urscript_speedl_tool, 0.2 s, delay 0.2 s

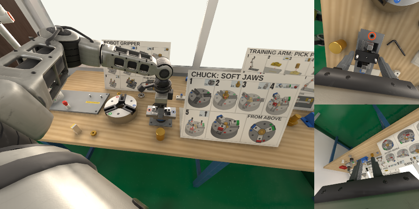R 475 167 -67, 27 82 50, -88 0 48, 26. L 20 413 373, 0 100 0, 11 0 99, 71. Base. Head 29 46. Camera 497, 0 72 70, 100 0 0

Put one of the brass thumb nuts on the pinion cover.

speedl(in_tool([0.000, 0.000, 0.000, 0.00, 0.00, 0.00]), a=5) # right
rq_move(194) # right
speedl(in_tool([0.000, 0.001, -0.018, 0.00, 0.00, 0.00]), a=5) # left
rq_move(74) # left
set_base([0.000, 0.000, 0.00])
set_head([0.00, 0.00])
